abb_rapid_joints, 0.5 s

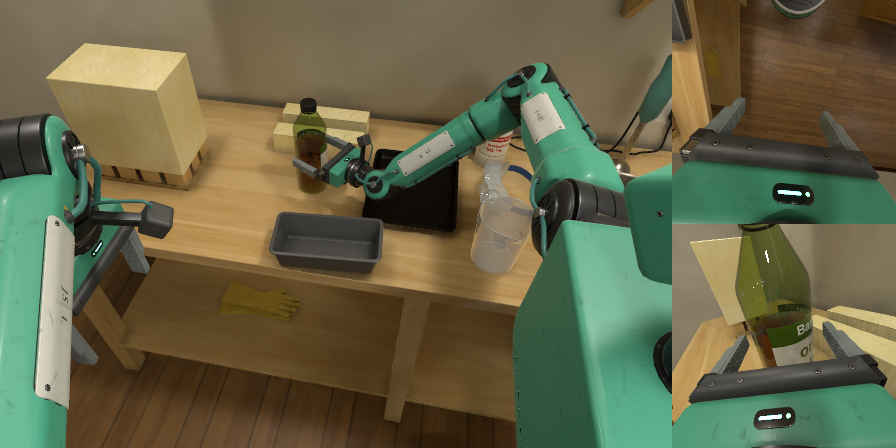R joints 12 84 -53 95 -51 -54 -36, 561 -696 121, 90 -44 0, -44 -90 0, 110. L joints 112 11 -89 73 -71 100 -116, 618 -16 435, 0 0 -100, 0 100 0, 110. Torso joints 764. Camera 313 222 893, 14 -66 -74, -98 -20 -1
T_ROB_R: MoveAbsJ [11.8,83.7,-53.4,94.7,-51.3,-53.7,-36.1], vmax, fine, tool0;
T_ROB_R: g_MoveTo 110.0;
T_ROB_L: MoveAbsJ [111.9,10.8,-89.5,73.1,-70.7,100.4,-115.7], vmax, fine, tool0;
T_ROB_L: g_MoveTo 110.0;
Set_torso [763.6];

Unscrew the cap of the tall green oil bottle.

T_ROB_R: MoveAbsJ [13.6,80.5,-52.4,89.6,-54.1,-49.3,-35.1], vmax, fine, tool0;
